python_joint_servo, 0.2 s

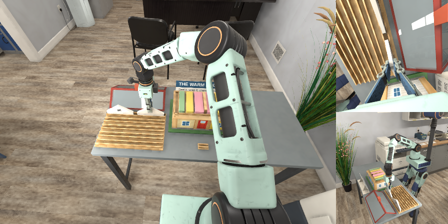R joints -4 60 40 81 -43 55 -35, 544 279 72, 0 0 -100, 100 1 0, 11. Torso joints 405. Base. Camera -4 141 729, 63 5 -78, 7 -100 0
arm.servo_j([-0.074, 1.045, 0.702, 1.411, -0.755, 0.961, -0.614])
arm.gripper.move(0.011)
torso.move(0.405)
base.move(0.000, 0.000, 0.000)

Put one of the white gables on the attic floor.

arm.servo_j([-0.072, 1.045, 0.703, 1.409, -0.754, 0.964, -0.618])
arm.gripper.move(0.000)
